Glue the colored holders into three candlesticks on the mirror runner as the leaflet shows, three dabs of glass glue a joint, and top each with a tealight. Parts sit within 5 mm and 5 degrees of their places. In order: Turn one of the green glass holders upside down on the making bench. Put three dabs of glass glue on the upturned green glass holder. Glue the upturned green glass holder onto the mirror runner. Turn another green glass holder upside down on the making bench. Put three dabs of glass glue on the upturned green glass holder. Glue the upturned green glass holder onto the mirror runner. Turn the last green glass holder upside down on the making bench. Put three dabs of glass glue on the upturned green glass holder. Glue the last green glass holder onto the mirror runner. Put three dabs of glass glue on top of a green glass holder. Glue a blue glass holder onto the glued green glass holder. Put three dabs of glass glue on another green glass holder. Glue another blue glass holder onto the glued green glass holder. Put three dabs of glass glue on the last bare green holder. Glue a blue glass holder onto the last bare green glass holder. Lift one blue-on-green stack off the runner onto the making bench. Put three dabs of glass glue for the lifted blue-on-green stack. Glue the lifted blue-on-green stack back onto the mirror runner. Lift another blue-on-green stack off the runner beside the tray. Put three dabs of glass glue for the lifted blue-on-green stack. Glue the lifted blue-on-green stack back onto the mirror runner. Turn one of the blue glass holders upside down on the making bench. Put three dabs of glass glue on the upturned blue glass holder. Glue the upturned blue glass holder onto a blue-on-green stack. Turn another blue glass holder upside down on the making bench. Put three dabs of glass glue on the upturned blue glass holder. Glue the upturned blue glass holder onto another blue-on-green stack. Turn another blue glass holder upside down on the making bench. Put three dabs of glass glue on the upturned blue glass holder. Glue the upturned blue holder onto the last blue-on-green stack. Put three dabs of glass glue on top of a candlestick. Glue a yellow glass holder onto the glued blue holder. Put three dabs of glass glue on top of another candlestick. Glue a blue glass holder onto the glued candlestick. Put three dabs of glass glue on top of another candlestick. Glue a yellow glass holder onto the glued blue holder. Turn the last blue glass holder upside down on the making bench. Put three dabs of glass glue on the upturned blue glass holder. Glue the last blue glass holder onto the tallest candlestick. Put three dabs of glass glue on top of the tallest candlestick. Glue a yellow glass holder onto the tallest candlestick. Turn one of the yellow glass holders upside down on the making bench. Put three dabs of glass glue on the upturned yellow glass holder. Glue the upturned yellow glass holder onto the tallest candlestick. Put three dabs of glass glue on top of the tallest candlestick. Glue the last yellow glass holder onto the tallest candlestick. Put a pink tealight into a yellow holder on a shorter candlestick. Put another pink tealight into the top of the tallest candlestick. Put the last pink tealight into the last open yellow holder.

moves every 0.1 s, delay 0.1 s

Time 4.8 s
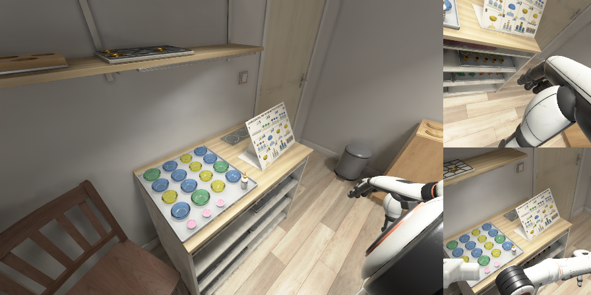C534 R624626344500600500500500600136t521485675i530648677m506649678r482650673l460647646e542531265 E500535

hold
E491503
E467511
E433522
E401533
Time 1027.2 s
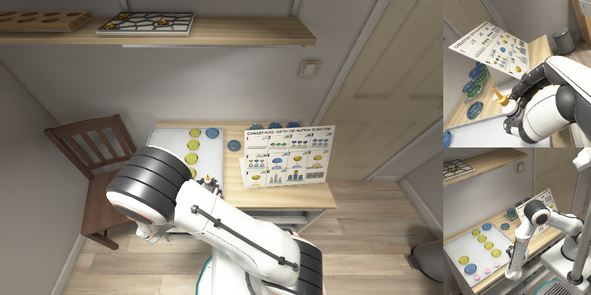C549 R485680355517539591598501481027t521540677i533589678m509590678r486559584l469558576e474562290 E500550

R501516501
R502515501
R501513501
R500508501
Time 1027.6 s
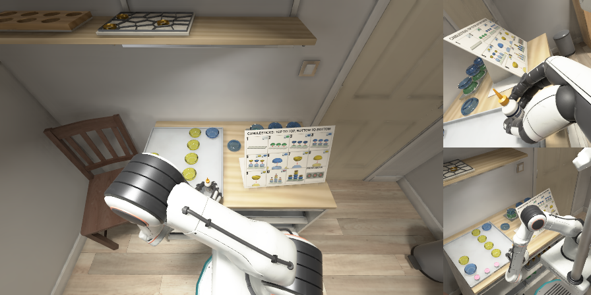C549 R485687355517540590598499482027t521540677i533589678m509590678r486559584l469558576e469568292 E500550

R501504500
hold
R501500500
hold
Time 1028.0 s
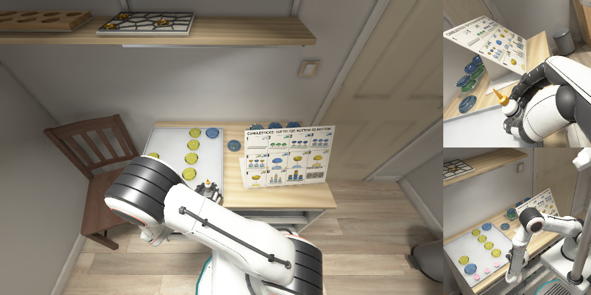C549 R485690355517540590598499482027t521540677i533589678m509590678r486559584l469558576e468570292 E500550

hold
Rm500497499
hold
hold
R501500500
hold
hold
R501499500
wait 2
R502501500
R502502500
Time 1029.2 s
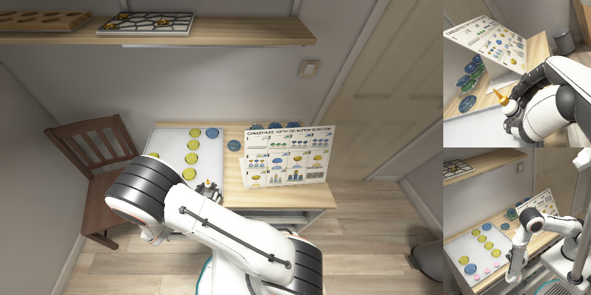C549 R485690355517540590598499482028t521540677i533589678m509590678r486559584l469558576e468570292 E500550

R501502500
R501502500
R501503500
R502502500500499499500
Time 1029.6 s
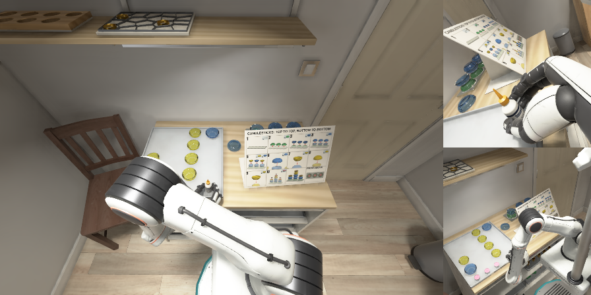C549 R485692355517540590598499482027t521540677i533589678m509590678r486559584l469558576e468571293 E500550

R501499500500500500500
hold
hold
hold
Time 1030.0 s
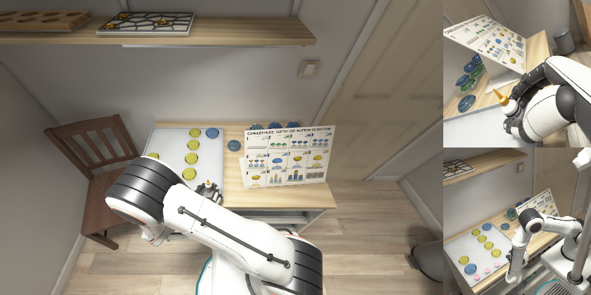C549 R485692355517540590598499482027t522540677i534589678m509590678r486559584l469558576e468571293 E500550

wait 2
R501500499t500506499i500498500m500498500
R501500499500499500500t500502500i500499500m500499500
Rt500499500i500501500m500501500
Rt500499500
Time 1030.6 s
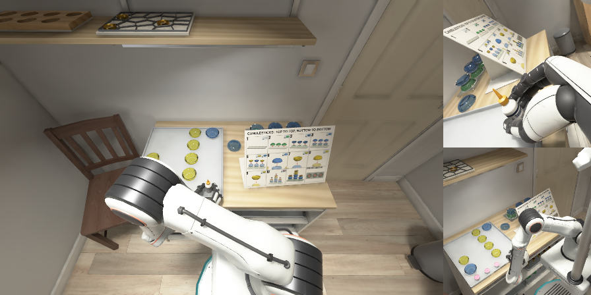C549 R485692355516540590599499483029t522540678i534589678m509590678r486559584l469558576e468571293 E500550

Rt500498500i500502500m500502500
Rt500498500i500503500m500502500
Rt500495500i500505500m500505500r500500501l500500501
Rt500492500i500510500m500510500r500499503l500499502
Rt500488499i500514500m500514500
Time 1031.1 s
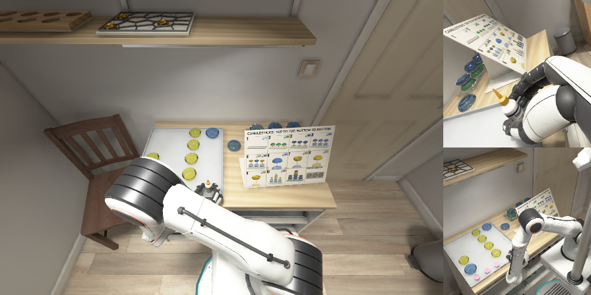C549 R485692355516540590599499483035t521537678i534593678m509594678r486559584l469558576e468571293 E500550

Rt500489499i500513500m500513500r500500503l500500502
Rr500500503l501500502
Rl501500502
Rr500500503l500500502
